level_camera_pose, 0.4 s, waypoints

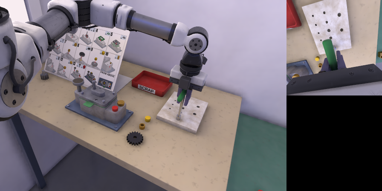R 173 409 557, 2 100 2, 89 -1 -46, 16. Base. Camera 517, 4 58 81, 100 -7 0
R543602389502600502589499454016 B500500500

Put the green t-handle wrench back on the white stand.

R543602389502600502589499454034
